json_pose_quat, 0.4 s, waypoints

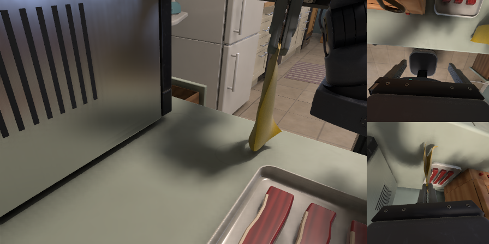R 531 -250 1048, 61 13 -78, -30 95 -8, 3. L 444 -45 1054, 0 0 -100, 0 -100 0, 110. Camera 902 -153 1130, -72 -48 -49, -57 82 2
{"right": {"position": [0.531, -0.250, 1.048], "rotation": [0.331, -0.158, 0.930, 0.012], "gripper": 0.003}, "left": {"position": [0.444, -0.045, 1.054], "rotation": [0.001, -1.000, 0.000, 0.001], "gripper": 0.110}}

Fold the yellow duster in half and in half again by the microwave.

{"right": {"position": [0.529, -0.248, 1.047], "rotation": [0.342, -0.041, 0.938, 0.038], "gripper": 0.005}, "left": {"position": [0.443, -0.045, 1.055], "rotation": [0.000, -1.000, 0.000, 0.000]}}
